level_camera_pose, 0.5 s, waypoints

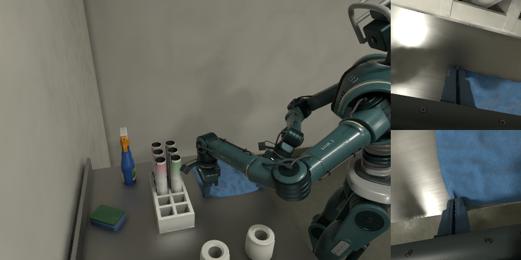R 252 651 820, -45 88 -15, -29 2 96, 2. L 40 654 768, -1 100 -1, -25 1 97, 3. Camera 668, 0 46 89, 100 0 0
R563663455455588485471502596002 L510664442499600499475501597003

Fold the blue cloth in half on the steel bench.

R560651464455588484470502595003 L508652451500600499475501597004
